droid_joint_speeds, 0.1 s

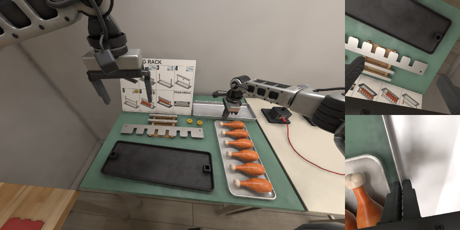R joints 74 42 -90 63 -95 75 -60, 540 -326 28, 0 0 -100, 99 -16 0, 2. L joints 103 33 -81 106 -75 102 -104, 391 102 295, 0 0 -100, 0 100 0, 110. Torso joints 483. Base. Head -4 46. Camera 120 -6 498, 69 -5 -72, -7 -100 0

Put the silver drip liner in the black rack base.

[0.22, 0.15, 0.05, 0.29, 0.03, 0.26, 0.12, 1.00, 0.00, 0.01, 0.00, 0.02, 0.00, 0.00, 0.01, 0.00, 0.001, 0.000, 0.000, 0.00, 0.00, 0.00]
